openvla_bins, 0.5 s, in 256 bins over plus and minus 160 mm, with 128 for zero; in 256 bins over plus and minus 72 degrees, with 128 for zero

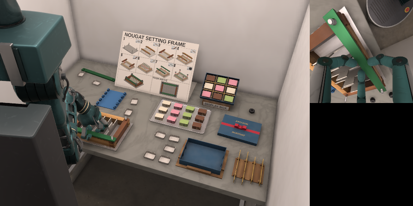R -275 134 1371, 0 72 69, -99 11 -12, 26, tips 0 -20 134, 21 12 136, -17 10 135. Base. Camera 1012, 0 -78 -63

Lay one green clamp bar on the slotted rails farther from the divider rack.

128 129 129 128 128 128 56 128 121 131 136 133 131 120 133 131 128 128 128
